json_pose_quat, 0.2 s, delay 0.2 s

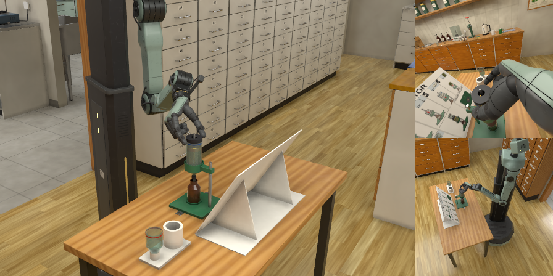R -23 -514 266, 17 -70 -69, -97 -24 1, 49, tips 19 10 148, 19 102 150, 8 53 87, -13 49 77. Base. Camera -804 -1788 884, 51 77 -38, 84 -55 2
{"arm": {"position": [-0.023, -0.514, 0.266], "rotation": [0.245, 0.727, -0.564, 0.307], "gripper": 0.049, "thumb": [0.019, 0.010, 0.148], "index": [0.019, 0.102, 0.150], "middle": [0.008, 0.053, 0.087], "ring": [-0.013, 0.049, 0.077]}, "base": [0.000, 0.000, 0.000]}

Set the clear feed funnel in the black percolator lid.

{"arm": {"position": [-0.038, -0.490, 0.285], "rotation": [0.246, 0.724, -0.567, 0.306], "middle": [0.008, 0.052, 0.089], "ring": [-0.013, 0.049, 0.079]}, "base": [0.000, 0.000, -0.001]}
